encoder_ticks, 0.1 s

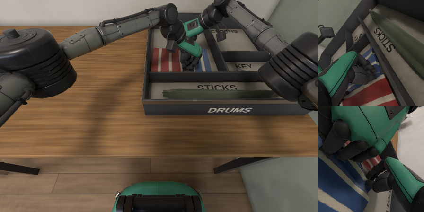R joints 94 13 -66 26 102 -69 -96, 742 -117 37, 36 0 -93, -5 100 -2, 0, tips 16 37 125, 22 52 126, 5 52 126, -13 47 122, -28 49 109. L joints 97 5 -88 55 107 -58 -49, 605 -119 31, 9 0 -100, 0 100 0, 0, tips 15 -37 126, 22 -52 126, 4 -51 126, -13 -48 122, -28 -49 109. Torso joints 162. Base. Head 0 43. Camera 179 0 390, 55 0 -83, 0 -100 0
3114,2191,1298,2344,3204,1261,960,0,16,37,125,22,52,126,5,52,126,-13,47,122,-28,49,109,3157,2103,1050,2670,3265,1392,1492,0,15,-37,126,22,-52,126,4,-51,126,-13,-48,122,-28,-49,109,162,0,0,2048,2047,2536

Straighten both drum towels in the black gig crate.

3115,2190,1299,2341,3205,1260,958,0,18,60,116,20,40,121,4,44,123,-13,47,122,-28,49,109,3157,2102,1050,2669,3266,1391,1492,0,17,-66,114,20,-37,120,5,-44,122,-13,-47,121,-28,-49,109,162,0,0,2048,2047,2536
